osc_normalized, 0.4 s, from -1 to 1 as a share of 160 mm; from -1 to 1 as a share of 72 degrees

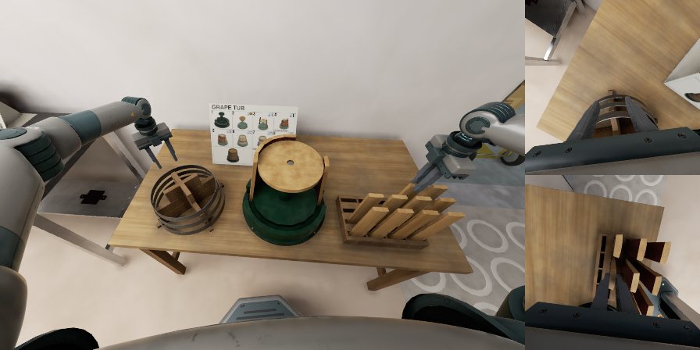R 468 -553 248, 0 0 -100, -99 15 0, 14. L 742 364 144, -4 -3 -100, 55 -84 0, 60. Base. Head -5 52. Camera 131 -7 787, 62 -5 -79, -8 -100 0

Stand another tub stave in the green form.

[-0.002, 0.004, 0.189, 0.000, 0.000, 0.000, 0.99, 0.000, 0.000, 0.000, 0.000, 0.000, 0.000, 0.06, 0.000, 0.000, 0.000, 0.000, 0.000]
